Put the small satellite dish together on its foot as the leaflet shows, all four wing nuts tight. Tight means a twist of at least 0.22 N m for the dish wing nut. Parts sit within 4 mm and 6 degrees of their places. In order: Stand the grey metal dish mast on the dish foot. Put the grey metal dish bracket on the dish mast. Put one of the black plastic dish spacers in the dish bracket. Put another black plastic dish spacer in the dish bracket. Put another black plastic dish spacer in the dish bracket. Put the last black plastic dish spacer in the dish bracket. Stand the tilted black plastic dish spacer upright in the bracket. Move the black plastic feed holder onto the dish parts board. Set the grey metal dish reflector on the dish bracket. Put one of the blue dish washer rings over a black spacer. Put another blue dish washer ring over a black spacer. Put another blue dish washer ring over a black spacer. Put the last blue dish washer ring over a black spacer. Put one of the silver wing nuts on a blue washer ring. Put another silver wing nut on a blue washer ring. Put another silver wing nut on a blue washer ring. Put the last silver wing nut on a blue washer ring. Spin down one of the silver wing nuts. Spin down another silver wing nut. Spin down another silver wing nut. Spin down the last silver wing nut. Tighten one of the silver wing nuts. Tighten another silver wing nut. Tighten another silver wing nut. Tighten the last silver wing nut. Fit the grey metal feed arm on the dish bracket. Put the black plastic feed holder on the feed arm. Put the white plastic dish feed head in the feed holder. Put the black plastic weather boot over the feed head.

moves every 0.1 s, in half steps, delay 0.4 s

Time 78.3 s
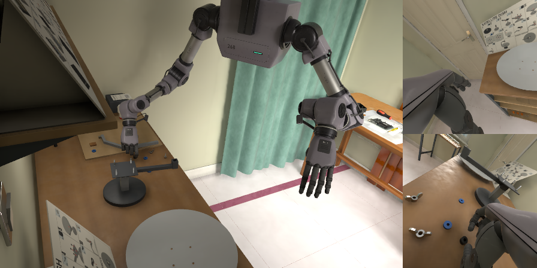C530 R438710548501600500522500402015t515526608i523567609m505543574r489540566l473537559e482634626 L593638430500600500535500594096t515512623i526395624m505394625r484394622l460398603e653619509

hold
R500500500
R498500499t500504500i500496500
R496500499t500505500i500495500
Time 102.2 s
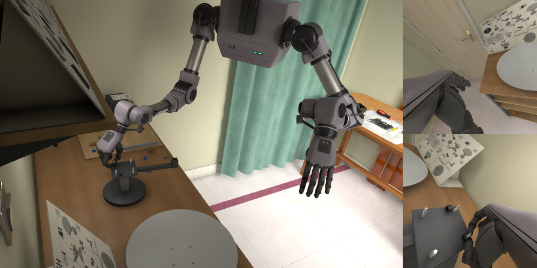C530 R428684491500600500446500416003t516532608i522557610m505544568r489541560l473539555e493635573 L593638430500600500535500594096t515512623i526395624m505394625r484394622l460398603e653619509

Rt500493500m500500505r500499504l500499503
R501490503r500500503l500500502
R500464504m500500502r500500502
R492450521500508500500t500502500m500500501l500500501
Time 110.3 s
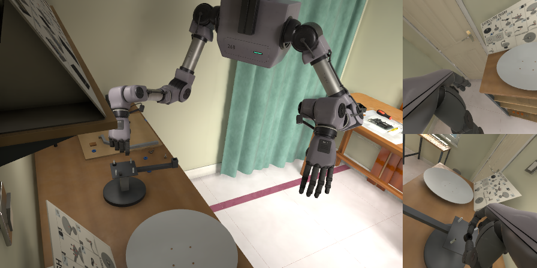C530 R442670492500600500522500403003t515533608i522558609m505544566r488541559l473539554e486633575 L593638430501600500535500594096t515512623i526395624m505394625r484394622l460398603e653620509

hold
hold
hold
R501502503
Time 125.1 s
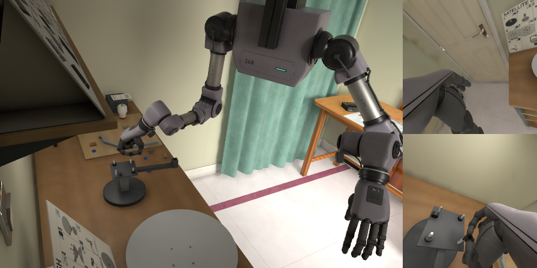C530 R445676498500600500400500504004t515532608i522557610m505544565r488542558l472540553e523642559 L604638379500600500535500593096t515512623i526395624m505394625r484394622l460398603e665619458

R497508501
R497508501
R497508501
R499510502
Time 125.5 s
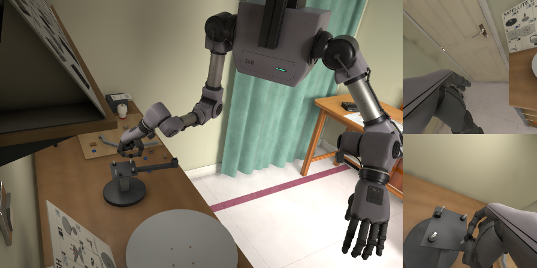C530 R445677497500600500400500504004t515532608i522557610m505544565r488542558l472540553e523642558 L604638379500600500535500593096t515512623i526395624m505394625r484394622l460398603e665619458

R502510501
R502512501
R500510500
R500510500
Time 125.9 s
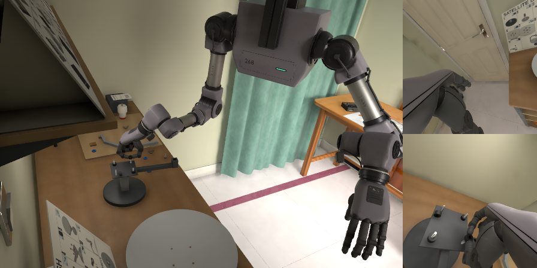C530 R445679497500600500400500504004t515532608i522557610m505544565r488542558l472540553e523642558 L604638379500600500535500593096t515512623i526395624m505394625r484394622l460398603e665619458

R500510500
R500510500
R498510499
R498510499
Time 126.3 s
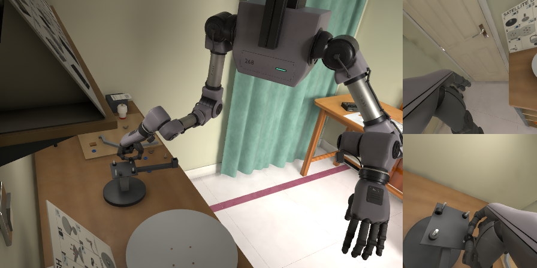C530 R445681497500600500400500504004t515532608i522557610m505544565r488542558l472540553e523642558 L604638379500600500535500593096t515512623i526395624m505394625r484394622l460398603e665619458

R500508500
hold
R500502500
hold
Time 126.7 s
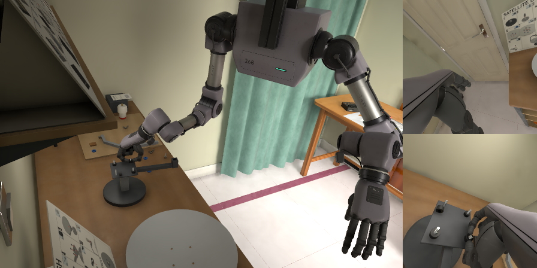C530 R445683497500600500400500504004t515532608i522557610m505544565r488542558l472540553e523642558 L604638379500600500535500593096t515512623i526395624m505394625r484394622l460398603e665619458

hold
Rt502503499
Rt501501500i500499500
Rt500499500i500501500
hold
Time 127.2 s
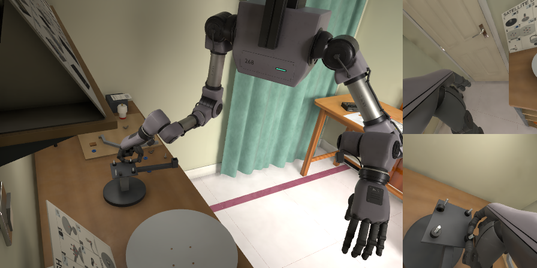C530 R445684497500600500400500504004t515532608i522557610m505544565r488542558l472540553e523642559 L604638379500600500535500593096t515512623i526395624m505394625r484394622l460398603e665619458

Rt499499500i500501500
Rt500499500i500501500
Rt500497500i500503500
Rt500493501i501508500m500500503r500499502l500499502
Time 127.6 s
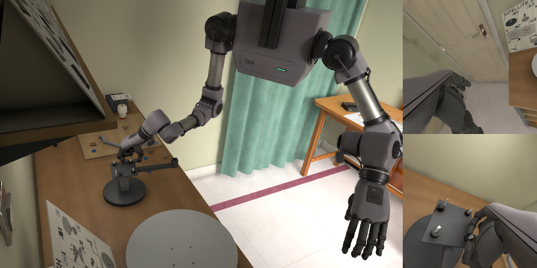C530 R445684497500600500400500504005t515531609i522558610m505544565r488542558l472540553e523642559 L604638379500600500535500593096t515512623i526395624m505394625r484394622l460398603e665619458

Rt500495500m500499505r500499505l500499504
Ri500504500m500500506r500499505l500499505
R500496500t501499499m500500505r500499505l500499504
R500472500t501501500m500500504l500499503
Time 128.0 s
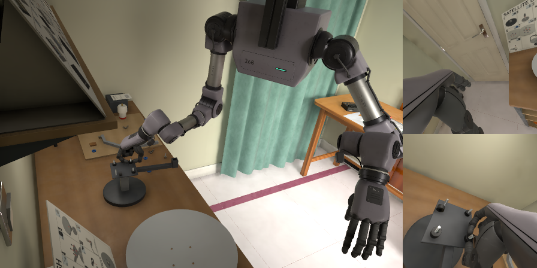C530 R445684497500600500400500504007t515530609i522559610m505544565r488542558l472540553e523642559 L604638379500600500535500593096t515512623i526395624m505394625r484394622l460398603e665619458

R498448499t500502500r500500502
R498442499r500500501
R500450500t500501500
R500472500
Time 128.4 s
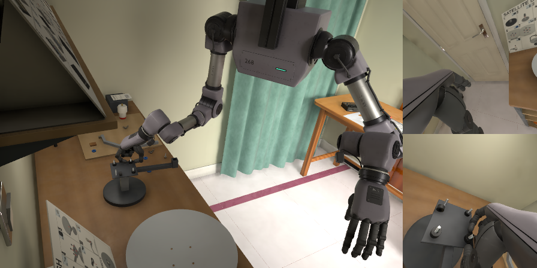C530 R445684497500600500400500504015t515525608i523566610m505544571r489540564l473538558e523642559 L604638379500600500535500593096t515512623i526395624m505394625r484394622l460398603e665619458

hold
hold
R500500500
hold
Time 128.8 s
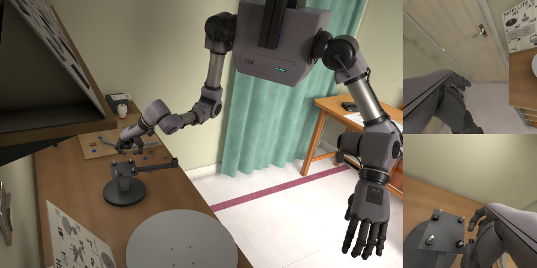C530 R445673497500600500400500504013t515527609i523566610m505544574r489540566l473537559e522642557 L604638379500600500536500593096t515512623i526395624m505394625r484394622l460398603e665619458

Rt500497504i500504506
Rt499487512i501516514
Rt499475516i502530515
Rt500471511i502530508
Rt501474502i502522500
hold
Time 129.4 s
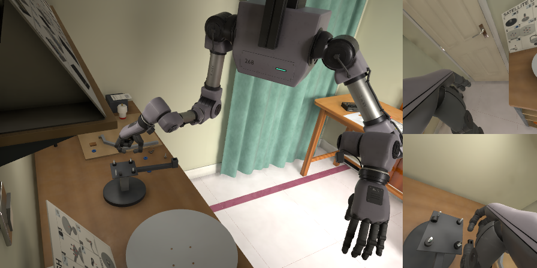C530 R445672497500600500400500504016t515525611i523568614m505544574r489540566l473537559e522642557 L604638379500600500535500593096t515512623i526395624m505394625r484394622l460398603e665619458

Rt500492498
hold
hold
hold
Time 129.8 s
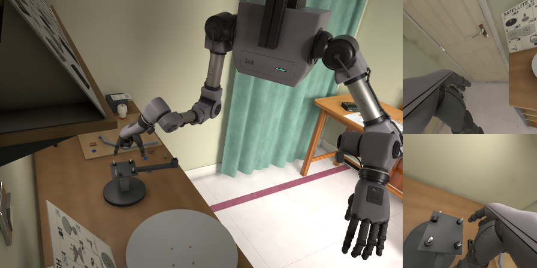C530 R445672497500600500400500504068t515491624i526604625m505544574r489540566l473537559e522642557 L604638379500600500535500593096t515512623i526395624m505394625r484394622l460398603e665619458

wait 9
R502494490502482507500t500504501i500495501
R505490481501462515500t500507502
R507490475500446522500t500510502i499493501
R506490472503436527500t500510501i499493500
R503490469503430531500t500510500i499491500
R503492469505432532500t500510500i499490500
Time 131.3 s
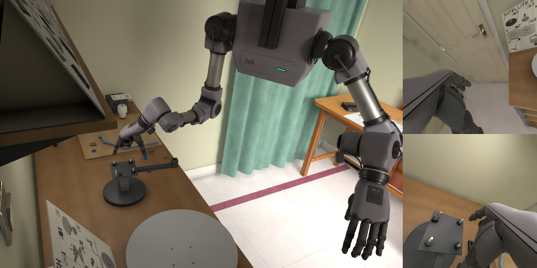C530 R445671497498600500400498499071t515488623i526604625m505544574r489540566l473537559e522642557 L604638379500600500535500593096t515512623i526395624m505394625r484394622l460398603e665619458

R502494471508432535500t500510500i499490500
R500496470510434536500t500511500i499490500
R499500470512434537500t500510500i499490500
R496504471514438537500t500509500i499489500
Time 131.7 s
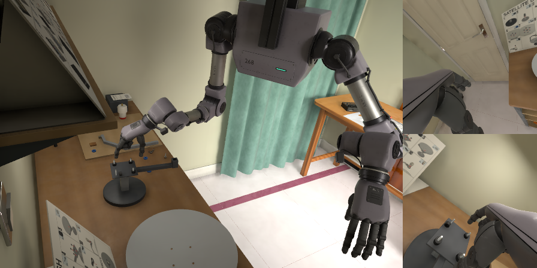C530 R445669490477597497416478450051t515502625i525592626m505544574r489540566l473537559e528642565 L604637379500600500535500593096t515512623i526395624m505394625r484394622l460398603e665619458

R495506474515438540500t500508500i499489500
R494508476516440542500t500507500i500495500
R493510480518444543500t500507500i500495500
R493514485517450541500t500501499i500495499
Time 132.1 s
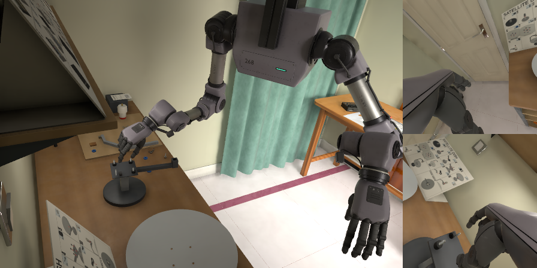C530 R444668484457590491451468419034t515513625i524581626m505544574r489540566l473537559e527641570 L604638379500600500535500593096t515512623i526395624m505394625r484394622l460398603e665619458

R495524490512464530500t500504498i499490498m500500497r500500497l500500498
R497532497507480515500t499500500i500499500m500500501r500500501l500500501
R499522497502490507500t500504500i500498500m500499500r500501500l500501500
Rt500498501i501504501m500500502r500500502l500500501
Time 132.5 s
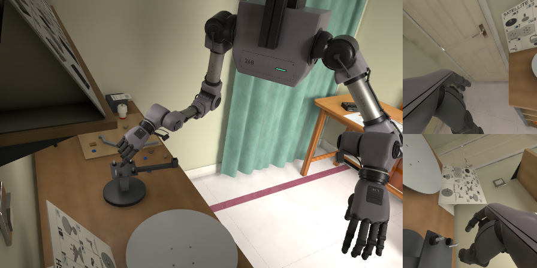C530 R442669478438576479499473404020t515522625i523571626m505544574r489540566l473537559e521640574 L604638379500600500535500593096t515512623i526395624m505394625r484394622l460398603e665619458

Rt501500500i500501500
Rt500499500i500502500
R502504501i500501500
R501516503501498498500
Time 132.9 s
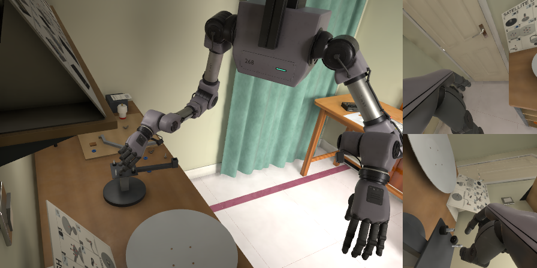C530 R441673476431567471521480404015t515524624i522566625m505543574r489540566l473538559e518640575 L604638379500600500535500593096t515512623i526395624m505394625r484394622l460398603e665619458

R501528503499496497500
R499530502
R501526503
R502514501
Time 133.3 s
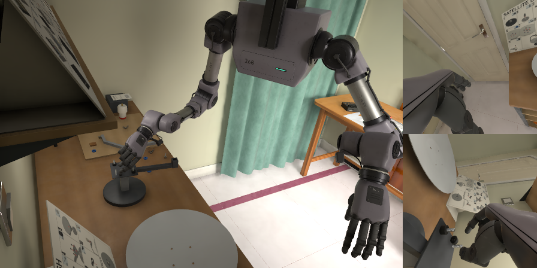C530 R441673476432567471521480404016t515524624i522567625m505544574r489540566l473538559e518639575 L604638379500600500535500593096t515512623i526395624m505394625r484394622l460398603e665619458

R499506502500500500500
hold
R500504500t502500501
R500504500502500501500
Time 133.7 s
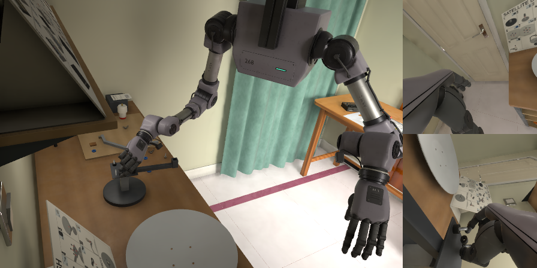C530 R441679477433567469523479405016t515524624i522568625m505544574r489540566l473538559e518639576 L604638379500600500535500593096t515512623i526395624m505394625r484394622l460398603e665619458

R499504497511500504500
R495504496519500507500
R495502496515500506500t503498500
Rt502498500
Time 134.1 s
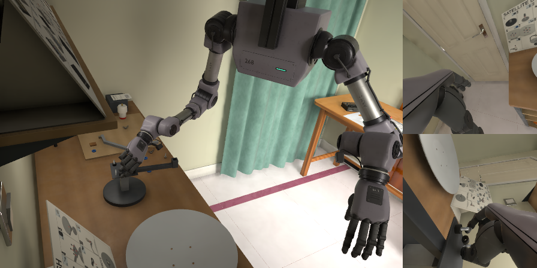C530 R441679477432567469523479405015t514525624i522568625m505544574r489540566l473538559e518639576 L604638379500600500535500593096t515512623i526395624m505394625r484394622l460398603e665619458

hold
Rt501497500
Rt500502500i500498500
Rt500504500i500496500
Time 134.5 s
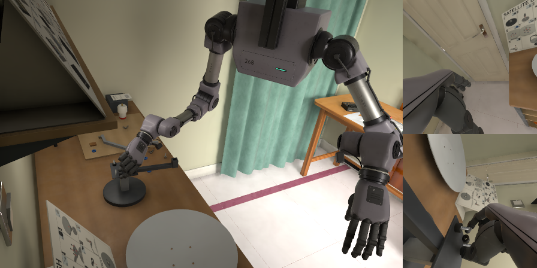C530 R441680476430567476523490403015t515526624i522568625m505544574r489540566l473538559e519640572 L604638379500600500535500593096t515512623i526395624m505394625r484394622l460398603e665619458

Rt500503500
Rt500504500i500496500
Rt500504500i499496500
hold
Rt500504500i499496500
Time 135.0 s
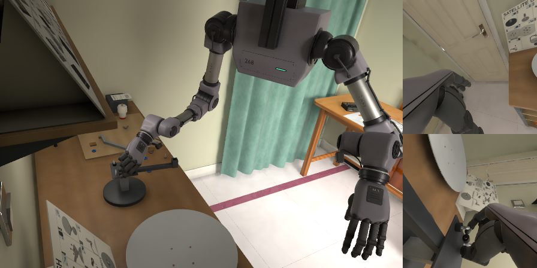C530 R441680477430567476523490403011t515528624i522565625m505544574r489540566l473538559e519640572 L604638379500600500536500593096t515512623i526395624m505394625r484394622l460398603e665619458

Rt500504500i499496500
Ri499495500
Rt501501499i500498499
Rt501505498i499494497m500500498r500500498l500500498
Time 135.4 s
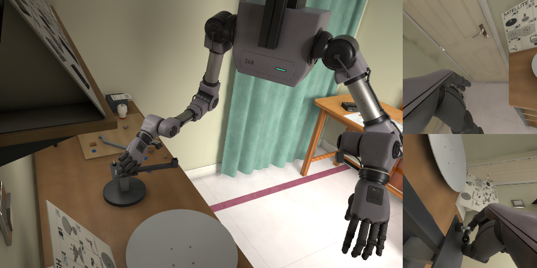C530 R441680477430567476523490403006t515532624i522561625m505544574r489540566l473538559e519640572 L604638379500600500535500593096t515512623i526395624m505394625r484394622l460398603e665619458

Rm500500497r500500497
Rt501506498m500500497l500500497
R502486501499500497500t501504499i500496499m500500497r500500497
R505462504498502493500m500500497r500500497l500501498
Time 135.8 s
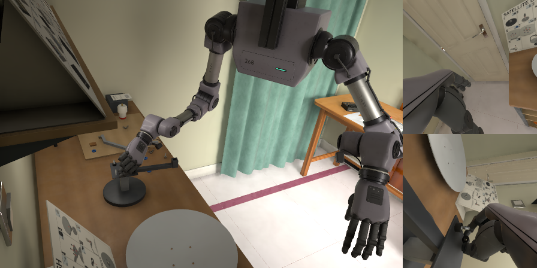C530 R441680477430567476523490403004t515533624i522559626m505544574r489540566l473538559e519640572 L604637379500600500535500593096t515512623i526395624m505394625r484394622l460398603e665619458

R500454504496506477500t501503500m500500497r500501498
R493464502492512454500l500501499
R485474501489518438500
R480480501488522429500
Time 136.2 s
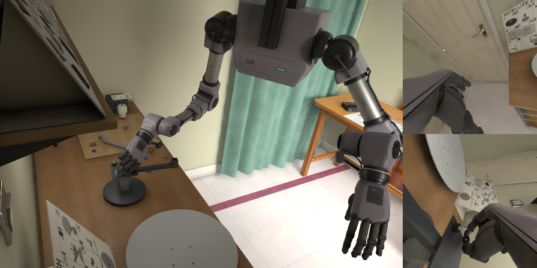C530 R441678477431568476523489403003t515534624i522559625m505544570r489540562l473538556e519640572 L604638379500600500535500593096t515512623i526395624m505394625r484394622l460398603e665619458

R480484501489524427500
R478488500493524427500t501505499r500500499
R478490500497524428500i500495499m500500499l500500499
R475492499501526428500i500496499
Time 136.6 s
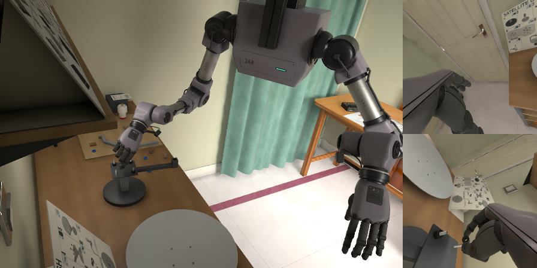C530 R440671477456587476506477403003t515533624i521559625m505544568r489541561l473539555e508638576 L604638379500600500536500593096t515512623i526395624m505394625r484394622l460398603e665619458

R475496499504526431500t501504499
R477500498506526432500
R479502499509524431500t501505498i500495498
R481504499510522433500t501507498i500493498r500501499
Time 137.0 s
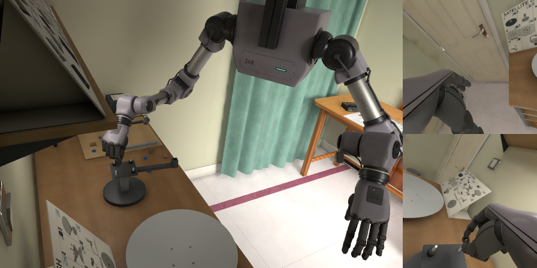C530 R438669477503597476475478406003t515534624i521559625m505544568r488541560l473539554e489631579 L604638379500600500536500593096t515512623i526395624m505394625r484394622l460398603e665619458

R485514499509518448500m500501499r500501498l500501499
R492534499506512468500t501506499m500501498
R498536499502506484500t501504499i500496499m500500499
Rm500500501r500500501l500499501
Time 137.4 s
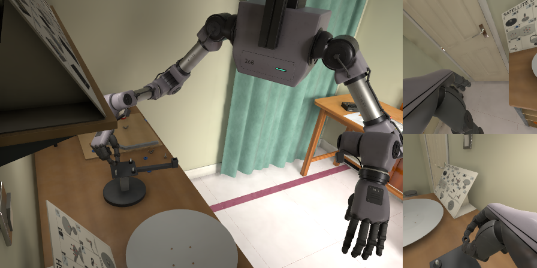C530 R434669477547585476452502412003t515534624i521559625m505544567r488541560l473539554e476625574 L604638379500600500535500593096t515512623i526395624m505394625r484394622l460398603e665619458

R500504500
R500500500501500503500m500500502r500499502
hold
hold
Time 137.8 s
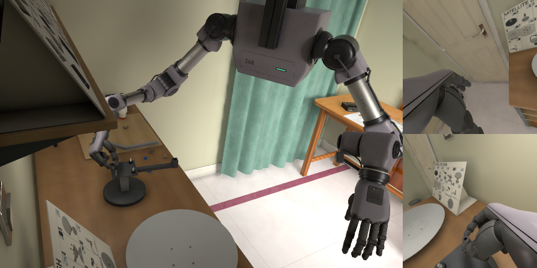C530 R434674477563573474447516417003t514534624i521559626m505544566r488542558l472540553e473624568 L604637379500600500535500593096t515512623i526395624m505394625r484394622l460398603e665620458

R503502499
R505502498
R504504500
R502504501
hold
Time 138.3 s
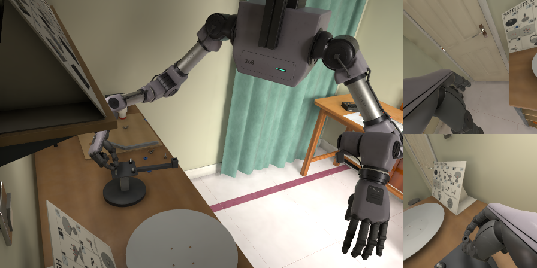C530 R434674477562574474447516417003t514534624i521559626m505544568r488541560l473539554e473624567 L604638379500600500535500593096t515512623i526395624m505394625r484394622l460398603e665619458

hold
R500500500
hold
R501502498
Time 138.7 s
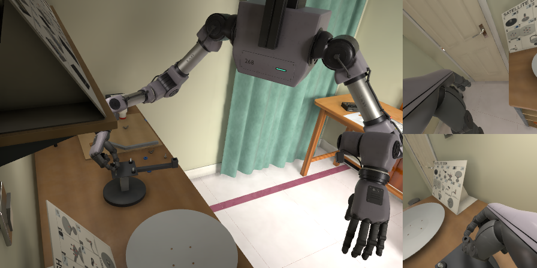C530 R434675477562574474447516417003t514534624i521559626m505544568r488541560l473539554e474625567 L604638379500600500535500593096t515512623i526395624m505394625r484394622l460398603e665619458

R501504498
R501504498
R500506500
R500508500
R500508500
R500510500
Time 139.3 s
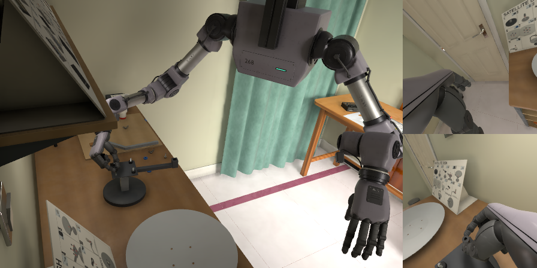C530 R435675477562574474447516417003t514534624i521559626m505544568r488541560l473539554e474625567 L604638379500600500535500593096t515512623i526395624m505394625r484394622l460398603e665619458

R500512500
R500512500
R500510500
R500508500
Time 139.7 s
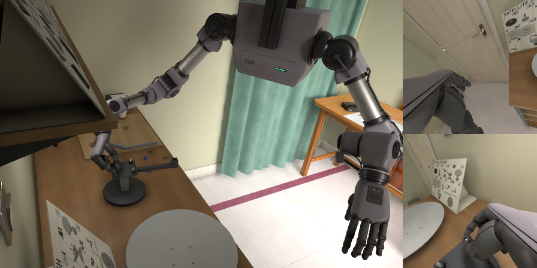C530 R435677477562574474447516417003t514534624i521559626m505544568r488541560l473539554e475626566 L604638379500600500535500593096t515512623i526395624m505394625r484394622l460398603e665619458

R500508500
R500508500
hold
R500502500
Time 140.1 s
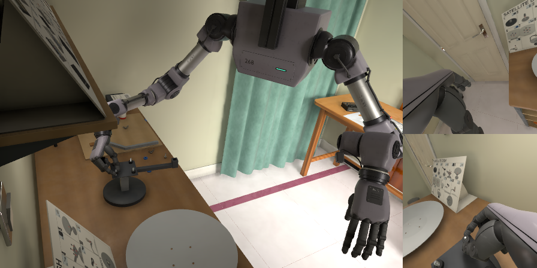C530 R435679477562574474447516417003t514534624i521559626m505544568r488541560l473539554e475626565 L604638379500600500535500593096t515512623i526395624m505394625r484394622l460398603e665619458

R500500500
hold
hold
hold
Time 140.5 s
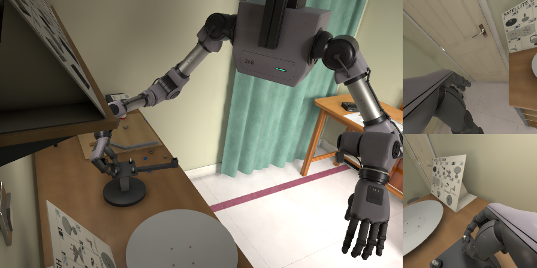C530 R434680477562574474447516417003t515534624i521559626m505544568r488541560l473539554e475626564 L604638379500600500535500593096t515512623i526395624m505394625r484394622l460398603e665619458

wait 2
R499500502t501502500i500497499
Rt500501500i500499500
Rt500499500i500501500
hold
Rt500499500i500501500
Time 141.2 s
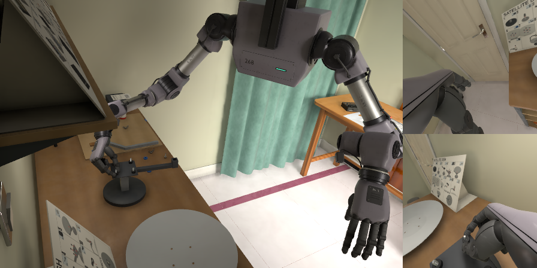C530 R434680477562574474447516417003t515534624i521559626m505544568r488541560l473539554e475626564 L604638379500600500535500593096t515512623i526395624m505394625r484394622l460398603e665619458

Rt500499500i500501500
Rt500495500i500504500
Rt500494500i500506500m500500503r500499503l500499502
Rt500496500m500499504r500499504l500499504
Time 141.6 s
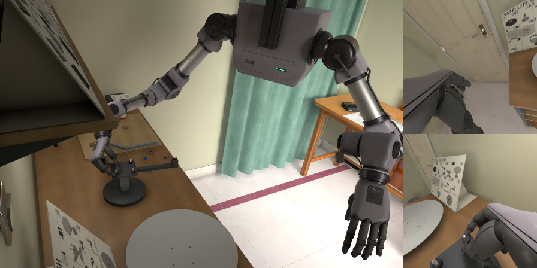C530 R434680477562574474447516417005t514532624i522560626m505544568r488541560l473539554e475626565 L604638379500600500535500593096t515512623i526395624m505394625r484394622l460398603e665619458

Rm500499505r500499504
Ri500502500r500500503l500500503
hold
R500488500i500502500
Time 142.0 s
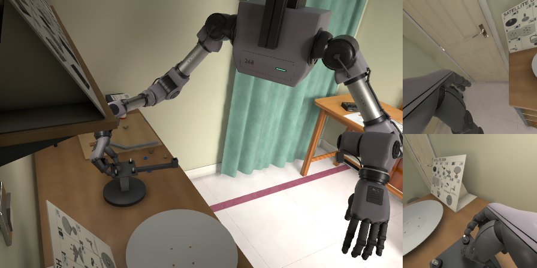C530 R434680477562574474447516417012t514528624i522564626m505544569r489540562l473538555e475626565 L604638379500600500535500593096t515512623i526395624m505394625r484394622l460398603e665619458

R501462498t501500500m500500501
R501444498i500500499
R500446500i500499500
R500460500
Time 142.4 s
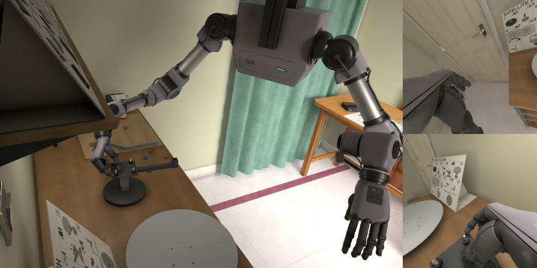C530 R434680477562574474447516417013t514527624i522566626m505543573r489540565l473538559e475626565 L604638379500600500535500593096t515512623i526395624m505394625r484394622l460398603e665619458

R500480500
hold
hold
hold
